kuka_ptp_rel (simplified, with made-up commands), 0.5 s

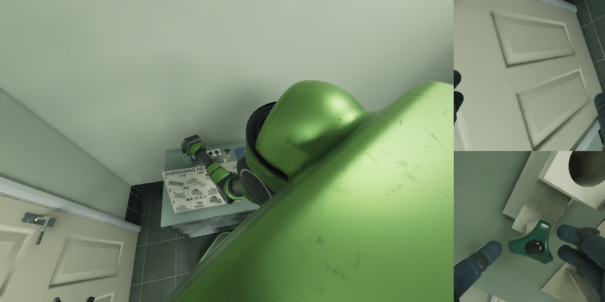R joints 15 14 75 10 -50 165, 607 -351 122, 0 0 -100, -100 7 0, 55, tips 0 -36 145, 12 35 146, -12 36 147. L joints 36 -13 113 2 -96 -20, 427 422 184, 68 18 -71, -68 -18 -71, 126, tips 0 75 145, 12 -74 147, -12 -74 147. Torso joints 819. Base. Head -52 55. Camera 78 -57 994, 35 -45 -82, -79 -61 0

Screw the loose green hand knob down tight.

R: PTP_REL {A1 0.91, A2 -0.01, A3 2.91, A4 5.21, A5 -4.49, A6 -8.39}
R: GRIP(55.1)
